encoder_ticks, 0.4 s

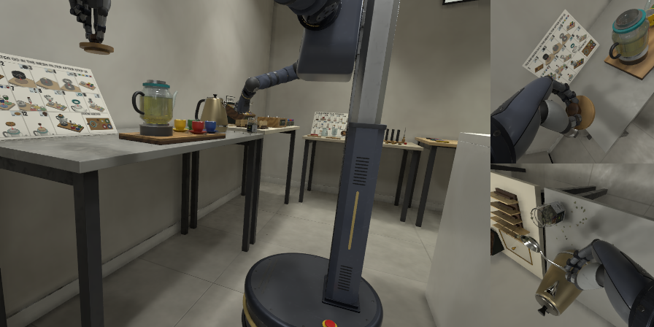R joints 63 65 -91 114 16 -86 -90, 533 -438 961, 82 -56 -4, -19 -21 -96, 0, tips 14 42 124, 24 53 124, 6 54 125, -10 43 56, -22 42 51. L joints 53 73 -35 83 91 -73 -23, 550 483 1087, 0 0 -100, -90 43 0, 20, tips 15 -29 124, 24 -63 124, 6 -65 125, -10 -43 56, -22 -41 51. Torso joints 745. Base. Camera -29 1023 931, 31 -93 -19, -94 -33 7
2759,2786,1008,3344,2231,1069,1022,0,14,42,124,24,53,124,6,54,125,-10,43,56,-22,42,51,2648,2879,1654,2993,3083,1213,1792,20,15,-29,124,24,-63,124,6,-65,125,-10,-43,56,-22,-41,51,745,0,0,2048

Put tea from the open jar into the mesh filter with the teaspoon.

2773,2761,1022,3463,2223,1008,990,0,15,57,118,22,45,121,6,47,122,-10,43,56,-21,42,51,2643,2882,1656,2994,3087,1221,1789,5,16,-49,118,22,-56,122,6,-54,120,-10,-43,55,-21,-41,51,745,0,0,2048
